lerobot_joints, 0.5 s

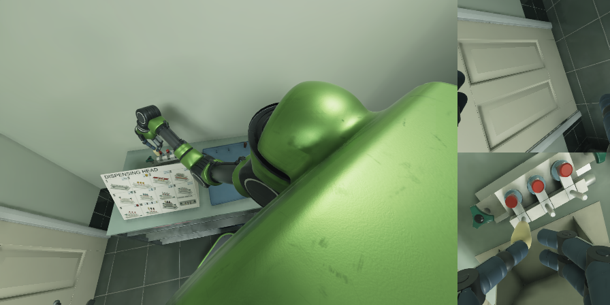R joints 2 34 80 20 -82 153, 695 -206 253, -7 2 -100, -88 -47 5, 9, tips 0 -14 146, 12 12 147, -12 12 147. L joints 36 -13 113 2 -96 -20, 426 422 110, 69 18 -71, -68 -18 -71, 126, tips 0 75 145, 12 -74 147, -12 -74 147. Torso joints 743. Base. Head -52 55. Camera 74 -56 919, 35 -45 -82, -79 -61 0
{"right_j1.pos": 2.3, "right_j2.pos": 34.0, "right_j3.pos": 79.8, "right_j4.pos": 19.9, "right_j5.pos": -82.3, "right_j6.pos": 153.3, "right_grip.pos": 7, "right_thumb_x.pos": 0.0, "right_thumb_y.pos": -14.3, "right_thumb_z.pos": 146.2, "right_index_x.pos": 11.5, "right_index_y.pos": 12.1, "right_index_z.pos": 146.6, "right_middle_x.pos": -11.5, "right_middle_y.pos": 12.2, "right_middle_z.pos": 146.6, "left_j1.pos": 35.6, "left_j2.pos": -12.8, "left_j3.pos": 113.4, "left_j4.pos": 1.9, "left_j5.pos": -95.8, "left_j6.pos": -20.3, "left_grip.pos": 100, "left_thumb_x.pos": 0.0, "left_thumb_y.pos": 75.2, "left_thumb_z.pos": 145.4, "left_index_x.pos": 11.5, "left_index_y.pos": -74.1, "left_index_z.pos": 146.5, "left_middle_x.pos": -11.5, "left_middle_y.pos": -74.1, "left_middle_z.pos": 146.5, "t1.pos": 743.5, "forward.pos": 0.0, "left.pos": 0.0, "turn_left.pos": 0.0, "pan.pos": -52.1, "tilt.pos": 54.9}

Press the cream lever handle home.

{"right_j1.pos": 1.7, "right_j2.pos": 35.8, "right_j3.pos": 77.8, "right_j4.pos": 19.5, "right_j5.pos": -82.5, "right_j6.pos": 153.9, "right_grip.pos": 30, "right_thumb_x.pos": 0.0, "right_thumb_y.pos": -28.9, "right_thumb_z.pos": 146.3, "right_index_x.pos": 11.5, "right_index_y.pos": 23.4, "right_index_z.pos": 146.6, "right_middle_x.pos": -11.5, "right_middle_y.pos": 23.2, "right_middle_z.pos": 146.6, "left_j1.pos": 35.8, "left_j2.pos": -13.0, "left_j3.pos": 113.7, "left_j4.pos": 1.9, "left_j5.pos": -95.8, "left_j6.pos": -20.5, "left_grip.pos": 100, "left_thumb_x.pos": 0.0, "left_thumb_y.pos": 75.2, "left_thumb_z.pos": 145.4, "left_index_x.pos": 11.5, "left_index_y.pos": -74.1, "left_index_z.pos": 146.5, "left_middle_x.pos": -11.5, "left_middle_y.pos": -74.1, "left_middle_z.pos": 146.5, "t1.pos": 743.4, "forward.pos": 0.0, "left.pos": 0.0, "turn_left.pos": 0.0, "pan.pos": -52.0, "tilt.pos": 55.0}
